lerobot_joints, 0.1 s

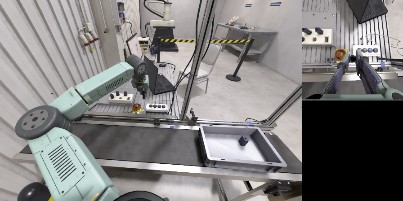R joints -42 99 77 101 95 79 -41, 816 -119 173, 41 -18 -89, -33 -94 3, 16. Torso joints 609. Base. Camera 239 -21 580, 75 -19 -63, -25 -97 0
{"j1.pos": -42.4, "j2.pos": 98.6, "j3.pos": 77.3, "j4.pos": 100.8, "j5.pos": 95.0, "j6.pos": 79.5, "j7.pos": -41.4, "grip.pos": 14, "t1.pos": 609.3, "forward.pos": 0.0, "left.pos": 0.0, "turn_left.pos": 0.0}

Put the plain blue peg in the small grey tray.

{"j1.pos": -42.9, "j2.pos": 99.5, "j3.pos": 76.4, "j4.pos": 109.6, "j5.pos": 94.4, "j6.pos": 80.5, "j7.pos": -49.6, "grip.pos": 6, "t1.pos": 609.4, "forward.pos": 0.1, "left.pos": 0.1, "turn_left.pos": 0.0}
